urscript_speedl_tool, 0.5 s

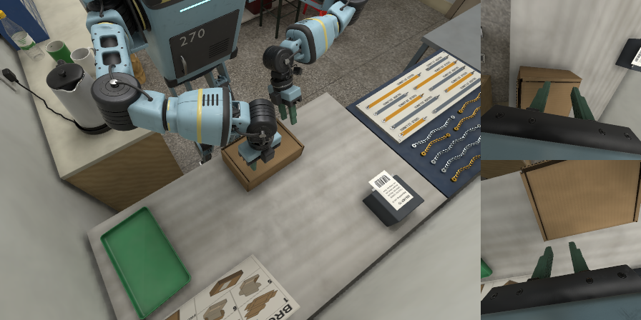R 38 657 337, 2 100 -2, 81 0 58, 32. L 150 685 524, 25 90 -36, 52 -44 -73, 41. Base. Camera 816, -2 88 47, 100 3 0

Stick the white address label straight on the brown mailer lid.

speedl(in_tool([0.004, -0.005, -0.003, 0.00, 0.00, 0.00]), a=5) # right
rq_move(181) # right
speedl(in_tool([0.149, 0.219, 0.090, -0.64, -0.03, 0.01]), a=5) # left
rq_move(168) # left
set_base([0.000, 0.000, 0.000])
